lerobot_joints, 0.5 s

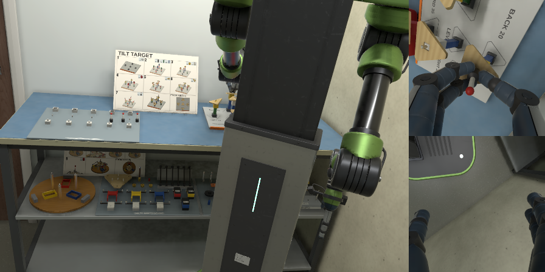R joints 0 -47 123 0 -104 0, 129 -221 758, 21 0 -98, 98 0 21, 126, tips 0 -75 146, 12 74 147, -12 74 147. L joints 10 46 59 -14 -90 -151, 689 342 982, -30 -17 -94, 68 65 -34, 1, tips 0 9 144, 12 -11 145, -12 -6 145. Torso joints 653. Base. Camera -1010 -96 1509, 86 28 -42, 36 -93 12
{"right_j1.pos": -0.2, "right_j2.pos": -47.3, "right_j3.pos": 122.8, "right_j4.pos": 0.0, "right_j5.pos": -103.6, "right_j6.pos": 0.0, "right_grip.pos": 100, "right_thumb_x.pos": 0.0, "right_thumb_y.pos": -74.9, "right_thumb_z.pos": 145.6, "right_index_x.pos": 11.5, "right_index_y.pos": 73.7, "right_index_z.pos": 146.7, "right_middle_x.pos": -11.5, "right_middle_y.pos": 73.7, "right_middle_z.pos": 146.7, "left_j1.pos": 10.3, "left_j2.pos": 46.0, "left_j3.pos": 59.3, "left_j4.pos": -14.1, "left_j5.pos": -89.9, "left_j6.pos": -150.8, "left_grip.pos": 1, "left_thumb_x.pos": 0.0, "left_thumb_y.pos": 9.0, "left_thumb_z.pos": 143.6, "left_index_x.pos": 11.5, "left_index_y.pos": -11.2, "left_index_z.pos": 145.0, "left_middle_x.pos": -11.5, "left_middle_y.pos": -6.4, "left_middle_z.pos": 144.9, "t1.pos": 653.0, "forward.pos": 0.0, "left.pos": 0.0, "turn_left.pos": 0.0}

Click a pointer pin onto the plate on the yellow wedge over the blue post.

{"right_j1.pos": -0.2, "right_j2.pos": -47.4, "right_j3.pos": 123.0, "right_j4.pos": 0.0, "right_j5.pos": -103.7, "right_j6.pos": 0.0, "right_grip.pos": 100, "right_thumb_x.pos": 0.0, "right_thumb_y.pos": -74.8, "right_thumb_z.pos": 145.6, "right_index_x.pos": 11.5, "right_index_y.pos": 73.6, "right_index_z.pos": 146.8, "right_middle_x.pos": -11.5, "right_middle_y.pos": 73.6, "right_middle_z.pos": 146.8, "left_j1.pos": 10.9, "left_j2.pos": 50.6, "left_j3.pos": 50.2, "left_j4.pos": -12.6, "left_j5.pos": -89.5, "left_j6.pos": -151.0, "left_grip.pos": 0, "left_thumb_x.pos": 0.0, "left_thumb_y.pos": -2.7, "left_thumb_z.pos": 138.8, "left_index_x.pos": 11.5, "left_index_y.pos": -0.1, "left_index_z.pos": 141.5, "left_middle_x.pos": -11.5, "left_middle_y.pos": 0.4, "left_middle_z.pos": 142.0, "t1.pos": 652.5, "forward.pos": -0.1, "left.pos": -0.1, "turn_left.pos": 0.0}
